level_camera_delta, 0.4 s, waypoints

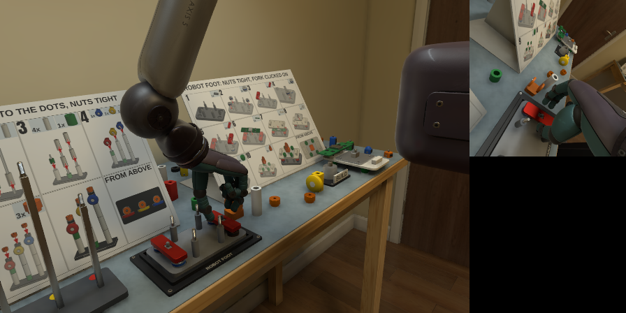R -41 272 520, 3 100 2, 72 -4 69, 35, tips 15 22 124, 24 72 125, 6 72 125, -10 40 66, -21 39 60. Base. Camera 329, -2 31 95, 100 6 0

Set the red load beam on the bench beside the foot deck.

R500519499500501500501t500499500i500499500m500500500l500500500 B500500500
